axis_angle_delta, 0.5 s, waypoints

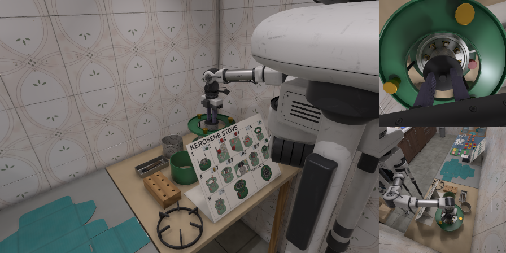R 770 -200 199, 0 0 -100, -100 -1 0, 28. Base. Camera 21 462 671, 73 -51 -45, -59 -80 -5

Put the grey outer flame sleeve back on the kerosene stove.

position: 0.2 0.3 2.2; gripper: 6.8
